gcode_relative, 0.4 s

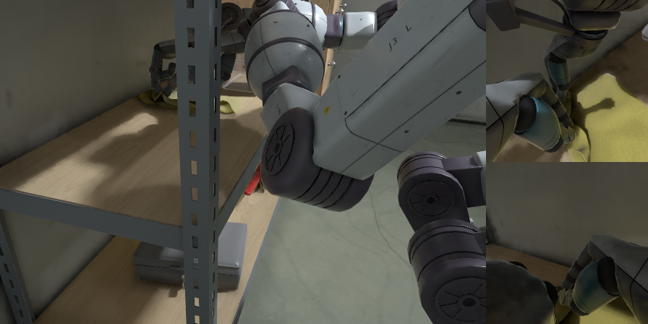R 785 -303 492, 2 60 -80, 96 21 18, 0, tips 24 49 152, 25 70 154, 9 56 78. L 679 -308 494, 21 12 -97, -98 -3 -22, 0, tips 22 -49 153, 24 -70 155, 9 -56 79. Camera 359 517 757, 22 -86 -45, -96 -27 4

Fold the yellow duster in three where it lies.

T1 G91 G1 X0.1 Y0.1 Z0.0
T1 M100 (thumb) -1.2 -2.9 1.0
T1 M100 (index) -1.1 3.3 1.2
T1 M100 (middle) 0.0 -1.1 3.9
T2 G91 G1 X0.1 Y0.1 Z0.0
T2 M100 (thumb) -0.1 2.2 0.1
T2 M100 (index) -0.7 -2.2 0.4
T2 M100 (middle) 0.0 0.8 2.9
